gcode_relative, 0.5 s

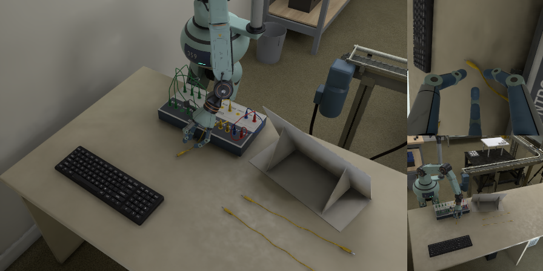R 505 256 56, 51 -24 -82, -75 35 -57, 37, tips 0 -27 147, 23 13 147, -23 14 147. Base. Camera 1338 881 1147, -58 -39 -71, -56 83 0

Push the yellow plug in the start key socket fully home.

G91 G1 X22.0 Y-12.6 Z-25.2 A0.0 B0.1 C6.2 S19.3
M100 (thumb) 0.0 8.0 0.3
M100 (index) -6.9 -4.0 -0.4
M100 (middle) 6.6 -4.5 0.0
